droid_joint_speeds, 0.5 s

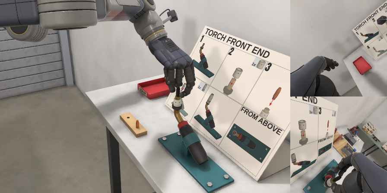R joints 36 97 -104 75 60 -93 112, 591 -330 172, 3 -9 -100, 32 -94 9, 23, tips 15 28 124, 24 65 126, 6 66 126, -10 41 66, -21 39 59. L joints -44 74 22 89 -45 -116 -6, 520 31 360, 0 0 -100, -100 0 0, 96, tips 15 12 123, 21 -106 124, 4 -106 125, -13 -107 122, -28 -104 102. Torso joints 655. Base. Camera 206 -890 524, 40 78 -48, 89 -45 0

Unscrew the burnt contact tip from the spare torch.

[-0.26, -0.06, 0.02, -0.45, 0.16, -0.33, 0.33, 0.76, 0.000, 0.000, 0.000, 0.000, 0.000, 0.000, 0.000, 0.000, 0.000, 0.000, 0.000, 0.000, 0.000, 0.000, 0.000, 0.00, 0.00, 0.00, 0.00, 0.00, 0.00, 0.00, 0.00, 0.000, 0.000, 0.000, 0.000, 0.000, 0.000, 0.000, 0.000, 0.000, 0.000, 0.000, 0.000, 0.000, 0.000, 0.000, -0.002, 0.000, 0.000, 0.000]
